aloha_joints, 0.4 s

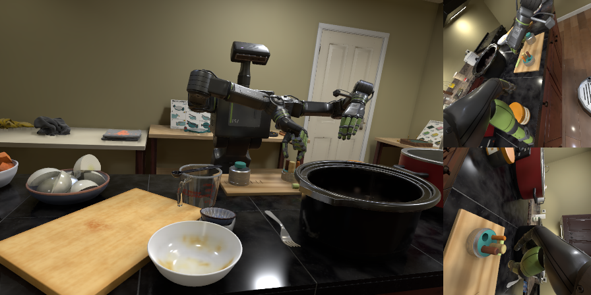R joints 105 11 -102 104 49 -69 36, 514 58 110, 53 -34 -78, 54 84 0, 14, tips 15 26 125, 15 67 126, 6 44 74, -10 40 66, -21 39 59. L joints 77 89 -54 111 114 -78 -25, 378 358 171, 0 0 -100, -64 77 0, 96, tips 15 12 123, 21 -106 124, 4 -106 125, -13 -107 122, -28 -104 102. Torso joints 472. Base. Camera 1348 -400 325, -95 23 -22, 21 97 8
[1.348, 1.552, -0.942, 1.938, 1.996, -1.363, -0.436, 1.00, 0.015, 0.012, 0.123, 0.021, -0.106, 0.124, 0.004, -0.106, 0.125, -0.013, -0.107, 0.122, -0.028, -0.104, 0.102, 1.836, 0.192, -1.775, 1.821, 0.858, -1.211, 0.634, 0.15, 0.015, 0.026, 0.125, 0.015, 0.067, 0.126, 0.006, 0.044, 0.074, -0.010, 0.040, 0.066, -0.021, 0.039, 0.059, 0.472, 0.000, 0.000, 0.000]

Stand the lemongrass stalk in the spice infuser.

[1.350, 1.551, -0.941, 1.938, 1.996, -1.366, -0.434, 1.00, 0.015, 0.012, 0.123, 0.021, -0.106, 0.124, 0.004, -0.106, 0.125, -0.013, -0.107, 0.122, -0.028, -0.104, 0.102, 1.758, 0.189, -1.660, 1.608, 1.063, -1.253, 0.766, 0.14, 0.015, 0.026, 0.125, 0.015, 0.067, 0.126, 0.006, 0.044, 0.074, -0.010, 0.041, 0.065, -0.021, 0.039, 0.059, 0.471, 0.000, 0.000, 0.000]
